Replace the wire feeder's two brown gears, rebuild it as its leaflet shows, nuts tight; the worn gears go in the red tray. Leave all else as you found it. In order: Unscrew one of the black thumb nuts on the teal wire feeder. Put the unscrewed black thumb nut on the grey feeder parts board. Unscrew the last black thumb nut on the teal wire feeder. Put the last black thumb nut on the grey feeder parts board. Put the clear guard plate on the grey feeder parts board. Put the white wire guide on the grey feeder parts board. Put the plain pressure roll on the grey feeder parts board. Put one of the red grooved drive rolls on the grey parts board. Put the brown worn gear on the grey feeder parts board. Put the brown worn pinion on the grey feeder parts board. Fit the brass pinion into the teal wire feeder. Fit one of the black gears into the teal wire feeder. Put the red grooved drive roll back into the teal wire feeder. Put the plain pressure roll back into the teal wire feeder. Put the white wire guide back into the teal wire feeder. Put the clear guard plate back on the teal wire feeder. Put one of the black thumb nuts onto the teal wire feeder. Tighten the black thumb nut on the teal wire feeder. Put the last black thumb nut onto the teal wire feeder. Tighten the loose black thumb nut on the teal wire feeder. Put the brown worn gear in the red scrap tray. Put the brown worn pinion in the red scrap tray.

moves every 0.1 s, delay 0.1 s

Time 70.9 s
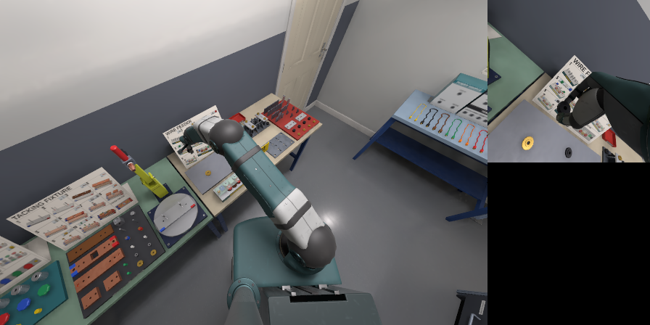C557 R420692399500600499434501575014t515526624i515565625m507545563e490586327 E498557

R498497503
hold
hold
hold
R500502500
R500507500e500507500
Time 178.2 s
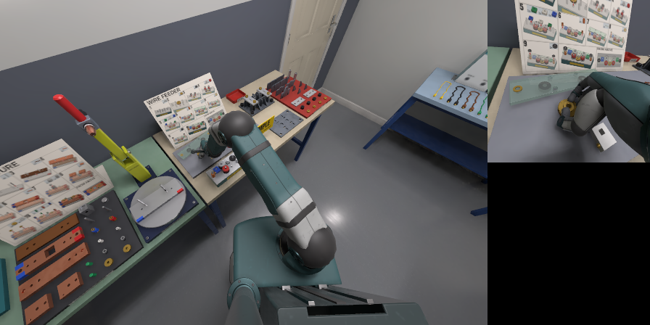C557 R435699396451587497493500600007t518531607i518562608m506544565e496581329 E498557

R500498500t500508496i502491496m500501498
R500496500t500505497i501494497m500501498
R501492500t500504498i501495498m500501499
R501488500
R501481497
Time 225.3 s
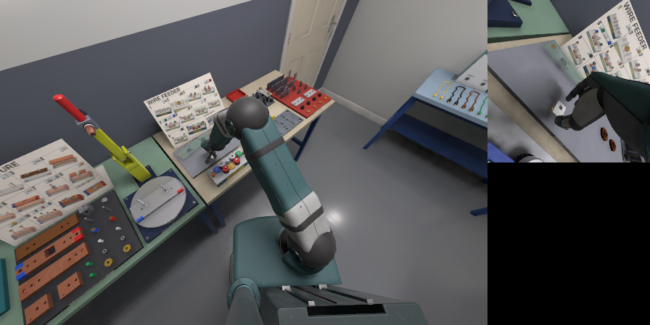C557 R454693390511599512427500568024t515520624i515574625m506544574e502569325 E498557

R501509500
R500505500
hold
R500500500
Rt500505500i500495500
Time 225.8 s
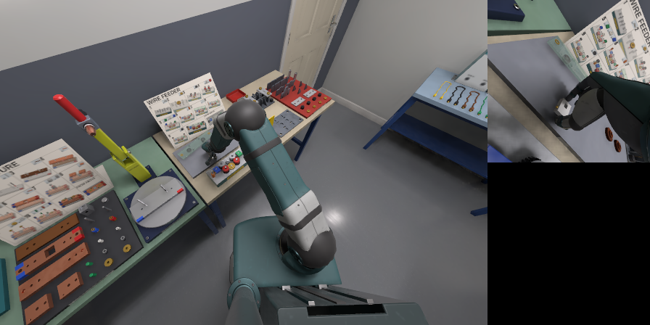C557 R454696390511599512427500568024t515520624i515574625m506544574e501571326 E498557

hold
Rt500505500i500495500
Rt500504500i500495500
Rt500499500i500494500
Rt500504499i500495499m500500499
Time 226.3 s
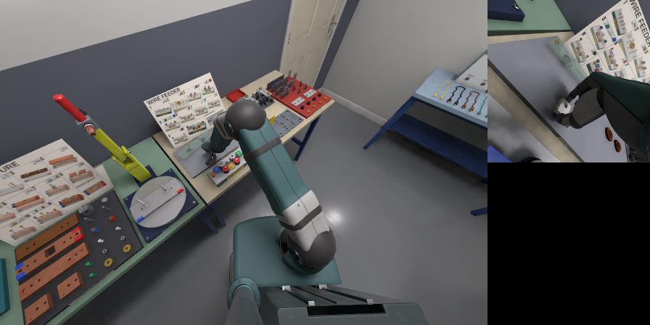C557 R454696390511599512427500568017t515524625i515568626m506544574e501571326 E498557

Rt500509498i501492498m500500497
Rt501515496i502489496
Rt501514497m500500497
Rt501515497i501487497m500500497
Rt501514497i501487497m500500497
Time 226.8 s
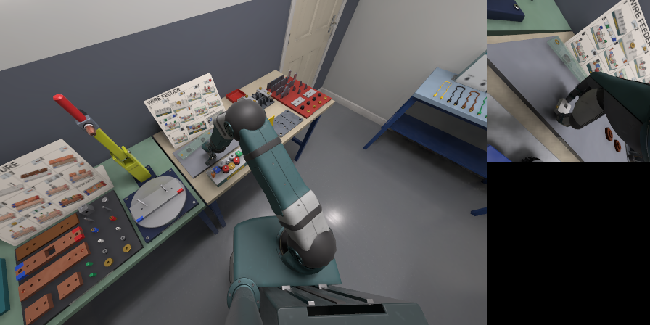C557 R454696390511599512427500568015t515526624i515567625m507544570e501571326 E498557

Rm500500497
hold
Rt501513497m500500497
R500496500
R501491500m500500497
R501484500
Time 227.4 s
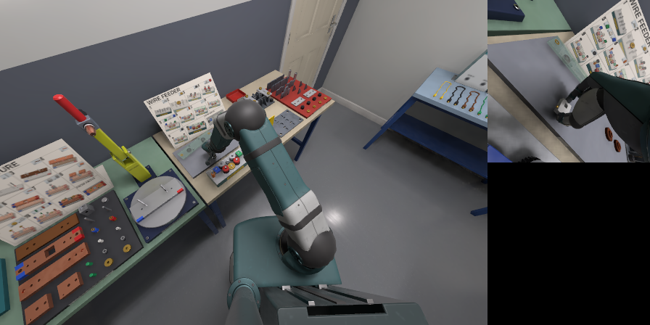C557 R454695390511599512427500568015t515526624i515568625m507544566e501570326 E498557

R503478499
R507473496499501500500m500501498
R512471492
R519476488500502500500
R526483484500502500500
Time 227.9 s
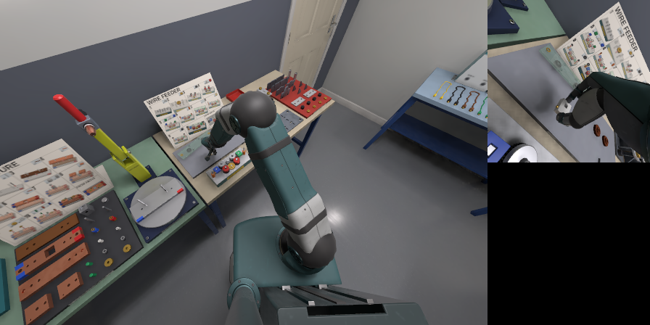C557 R457683389511599512427500569015t515526624i515568625m507545563e506561320 E498557

R532491480499503499500
R536497477499503499500
R534502479500503500500
R528504483500503500500
R518506489
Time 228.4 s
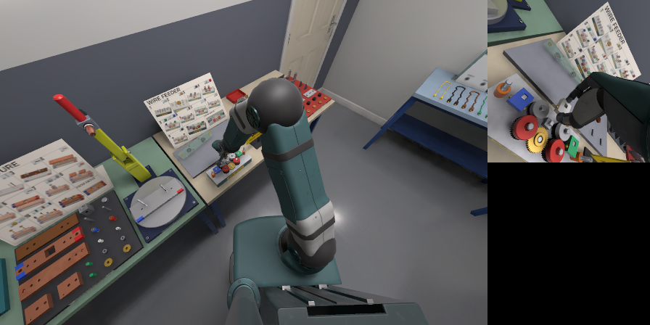C557 R473678378512599511431500573015t515526624i515568625m507545562e514551314 E498557

R510506495499501499500
R505504498
hold
hold
hold
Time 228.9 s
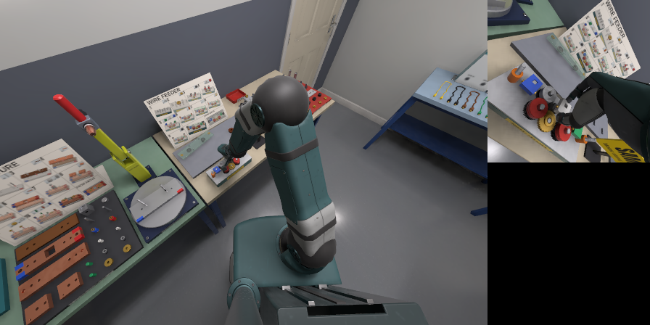C557 R479681374513599510433501574015t515526624i515568625m507545562e516550313 E498557

hold
R500501499
R499503498
R499504499
R500505500
R500505500
R500505500
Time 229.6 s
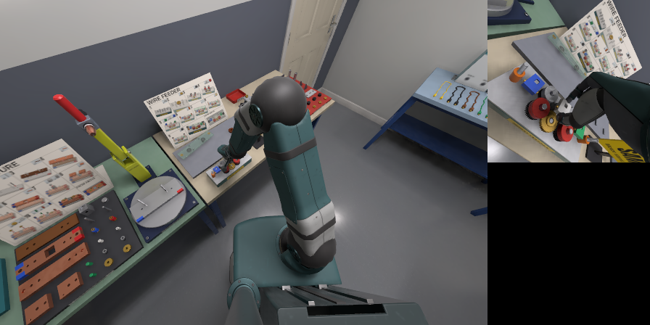C557 R479682374513599510433501574015t515526624i515568625m507545562e515551314 E498557

R500506500
R500506500
R500504500
hold
hold
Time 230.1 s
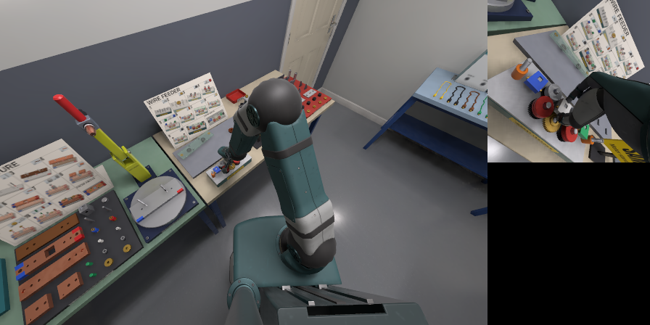C557 R479685374513599510433501574015t515526624i515567625m507545562e514553316 E498557

hold
hold
Rt500507499i501493499
Rt500499500i500499500
Rt500498500i500502500
Rt500496500i500504500
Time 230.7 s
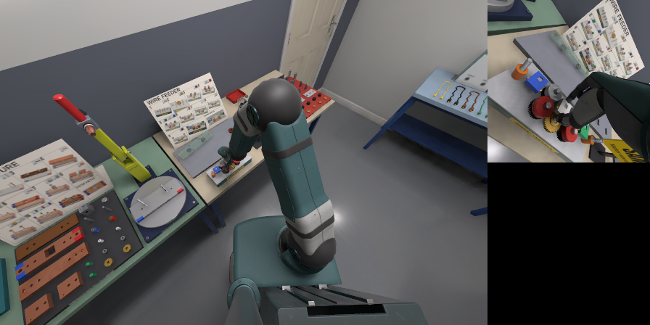C557 R479685374513599510433501574017t515524624i514568626m507545562e514553316 E498557

Rt500495500i500506500m500499503
Rt500496500m500499507
Rt500498500m500498507
Ri501500500m500500506
Rm499500505
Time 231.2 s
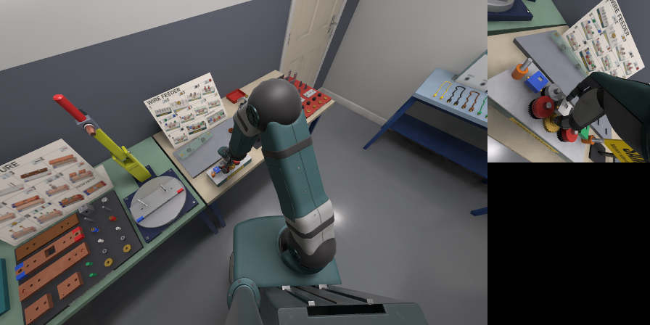C557 R479685374513599510433501574024t515519624i515574626m507543570e514553316 E498557

hold
Rm500500503
hold
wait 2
R500494500
R500488500
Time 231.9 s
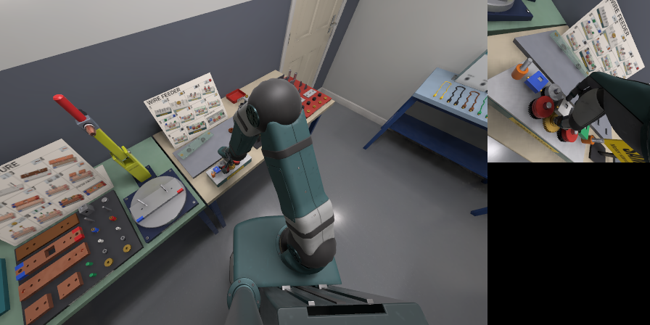C557 R479684374513599510433501574024t515519624i515574626m506543574e514552315 E498557

R500486500
R500488500
R500493500
hold
hold
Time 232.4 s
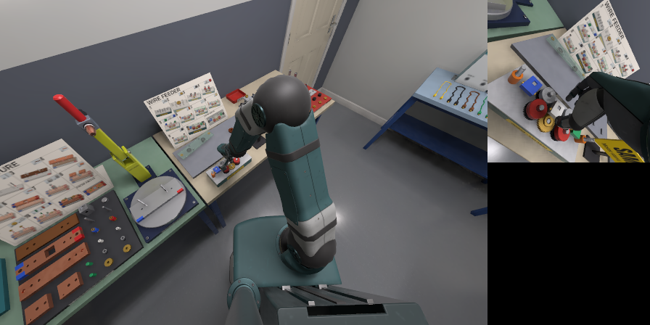C557 R479679374513599510432501574024t515519624i515574626m506543574e516550313 E498557

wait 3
Rt500497501i500505501m499500504
Rt500488501i501515501m499502520
Rt500477500i502521500m498523541
Rt501473498i505524498m498555544
Rt501480497i505517497m499553528
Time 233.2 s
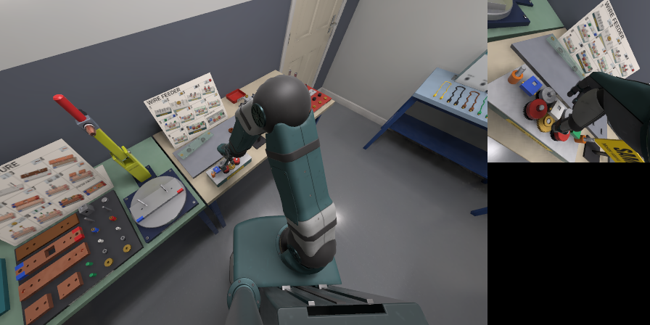C557 R479679374513599510432501574068t515498625i518596626m504565617e516550313 E498557

Rm500536509
Rm500518500
hold
hold
hold
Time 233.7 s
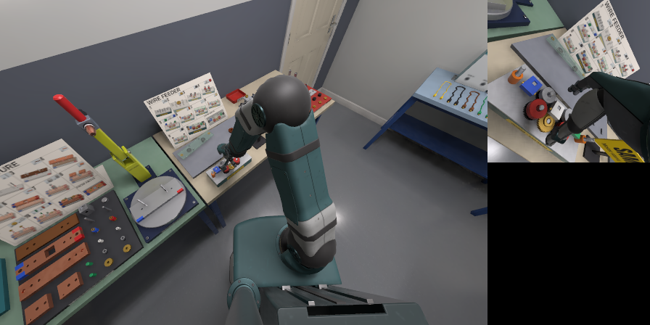C557 R479679374513599510432501574096t515488623i521601626m504606625e516550313 E498557

R498497502
R493494505500499500500t500511502i500498500m500494500
R485494511501498500500i500491500m500488500
R476495517500498500500m500488500
R468497523500497501500t500506500i500495498m500495500
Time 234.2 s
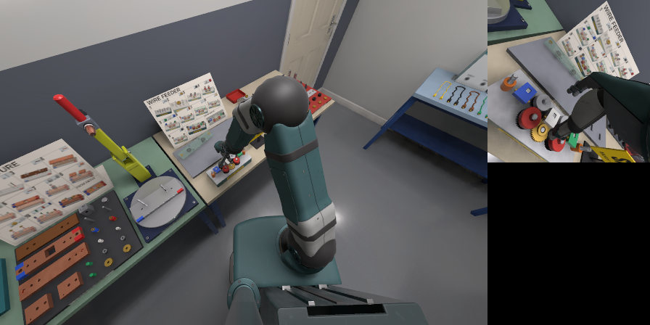C557 R472677379512599511431501572081t516498625i521592627m504596625e514551313 E498557

R462498526501497501500i500500499m500496500
R460499527500497501500t499500500i500502500m500499500
R459499528500497500500t500505500i500497500m500496500
R459499528501496500500t500501500i500501500m501500500
R459499528501497501500t500506500i500497500m500499500
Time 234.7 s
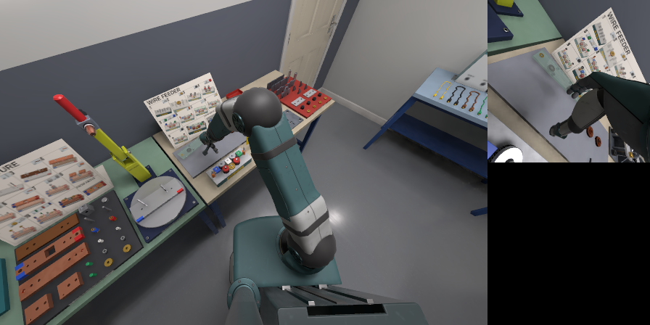C557 R451677394511599511426501568073t515503625i521591626m504592625e505561320 E498557

R459499528501498501500t500499500i500501500
R461501527501498501500
R465507523501498501500
R470513519501498501500t500499500
R479519514
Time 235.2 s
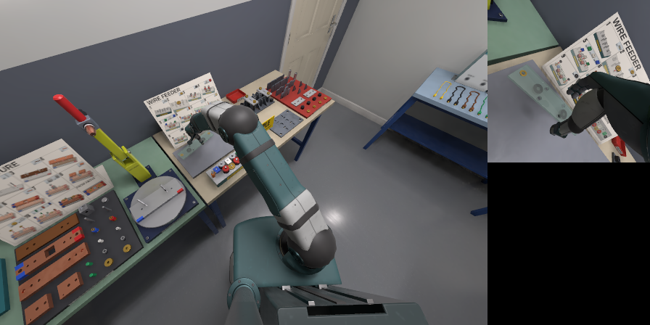C557 R432679407510599512424500565074t515503625i521592626m504592625e497575326 E498557

R487522509
R494519504
R498513501
R499507499
hold
